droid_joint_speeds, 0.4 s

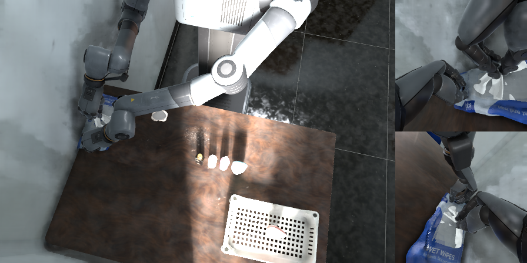R joints -17 24 -1 134 7 -78 18, 445 -351 58, 3 -12 -99, 99 -14 5, 0, tips 15 38 124, 24 51 125, 6 50 126, -13 48 121. L joints 79 -10 -88 46 78 -27 18, 535 -335 21, -7 -18 -98, -49 86 -12, 10, tips 17 -34 123, 25 -61 125, 6 -61 124, -13 -40 67. Torso joints 615. Camera 762 92 1019, -33 -8 -94, -23 97 0

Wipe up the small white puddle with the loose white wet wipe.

[0.00, 0.00, 0.00, 0.00, 0.00, 0.00, 0.00, 1.00, 0.000, 0.000, 0.000, 0.000, 0.000, 0.000, 0.000, 0.000, 0.000, 0.000, 0.000, 0.000, -0.02, -0.03, 0.01, -0.05, 0.03, 0.01, -0.05, 0.84, -0.002, 0.005, 0.001, 0.000, 0.000, 0.000, 0.000, 0.000, 0.000, 0.000, 0.000, 0.000, 0.000]
